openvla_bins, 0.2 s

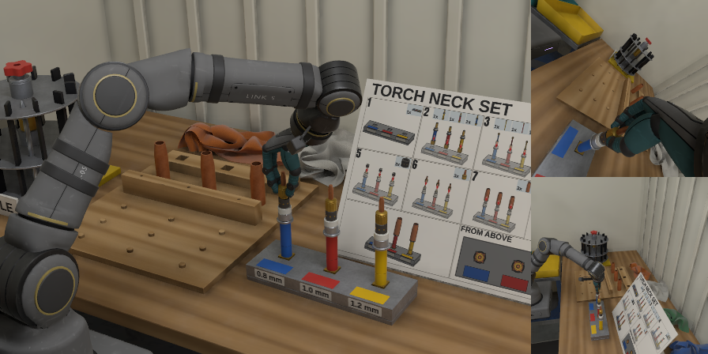R 28 17 1391, 5 89 45, -69 -29 66, 11, tips 12 26 104, 18 50 105, 4 49 105. Base. Camera 792, -5 -89 -45

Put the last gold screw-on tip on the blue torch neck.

128 128 128 131 202 163 0 128 129 128 128 128 128 128 128 128 128 128 128
